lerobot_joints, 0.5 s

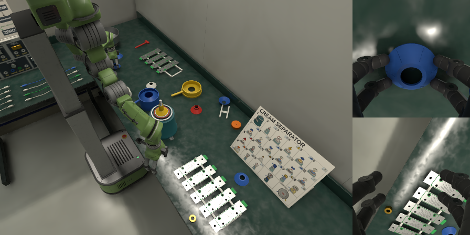R joints 88 -6 60 51 130 134 12, 96 -642 987, 0 0 -100, 86 51 0, 79, tips 19 -47 147, 18 48 147, -18 48 147, -18 -48 147. L joints 40 -16 21 79 148 103 -2, 317 396 788, 0 0 -100, 35 94 0, 56, tips 19 36 140, 18 -36 140, -18 -35 140, -18 36 140. Torso joints 841. Base. Camera -102 -1126 1919, 35 54 -77, 83 -56 -2
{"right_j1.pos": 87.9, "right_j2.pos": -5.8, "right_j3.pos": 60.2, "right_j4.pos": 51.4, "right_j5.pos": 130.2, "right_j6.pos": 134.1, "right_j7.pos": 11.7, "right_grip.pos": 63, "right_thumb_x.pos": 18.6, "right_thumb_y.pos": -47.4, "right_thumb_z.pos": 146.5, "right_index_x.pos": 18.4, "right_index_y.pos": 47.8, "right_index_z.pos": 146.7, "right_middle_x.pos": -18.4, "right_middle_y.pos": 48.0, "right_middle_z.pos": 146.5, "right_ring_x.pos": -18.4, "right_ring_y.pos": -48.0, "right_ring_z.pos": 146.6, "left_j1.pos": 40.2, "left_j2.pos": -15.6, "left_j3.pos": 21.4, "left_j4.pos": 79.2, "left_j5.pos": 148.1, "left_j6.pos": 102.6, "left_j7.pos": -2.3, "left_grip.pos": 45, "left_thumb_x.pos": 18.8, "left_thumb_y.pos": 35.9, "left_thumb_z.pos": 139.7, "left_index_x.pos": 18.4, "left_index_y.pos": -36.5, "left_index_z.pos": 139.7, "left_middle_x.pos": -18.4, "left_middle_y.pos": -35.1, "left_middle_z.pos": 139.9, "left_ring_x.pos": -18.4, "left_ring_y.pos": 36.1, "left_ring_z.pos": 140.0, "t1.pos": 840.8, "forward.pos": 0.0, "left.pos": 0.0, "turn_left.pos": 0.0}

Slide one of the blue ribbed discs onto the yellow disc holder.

{"right_j1.pos": 87.9, "right_j2.pos": -5.8, "right_j3.pos": 60.2, "right_j4.pos": 51.4, "right_j5.pos": 130.2, "right_j6.pos": 134.1, "right_j7.pos": 11.7, "right_grip.pos": 62, "right_thumb_x.pos": 18.6, "right_thumb_y.pos": -47.2, "right_thumb_z.pos": 146.5, "right_index_x.pos": 18.4, "right_index_y.pos": 47.7, "right_index_z.pos": 146.8, "right_middle_x.pos": -18.4, "right_middle_y.pos": 47.7, "right_middle_z.pos": 146.5, "right_ring_x.pos": -18.4, "right_ring_y.pos": -47.7, "right_ring_z.pos": 146.6, "left_j1.pos": 40.2, "left_j2.pos": -16.6, "left_j3.pos": 22.7, "left_j4.pos": 80.7, "left_j5.pos": 146.9, "left_j6.pos": 104.9, "left_j7.pos": -3.4, "left_grip.pos": 32, "left_thumb_x.pos": 18.8, "left_thumb_y.pos": 33.0, "left_thumb_z.pos": 138.8, "left_index_x.pos": 18.4, "left_index_y.pos": -28.9, "left_index_z.pos": 138.9, "left_middle_x.pos": -18.4, "left_middle_y.pos": -30.7, "left_middle_z.pos": 139.0, "left_ring_x.pos": -18.4, "left_ring_y.pos": 29.3, "left_ring_z.pos": 139.1, "t1.pos": 840.8, "forward.pos": -0.1, "left.pos": 0.1, "turn_left.pos": 0.0}
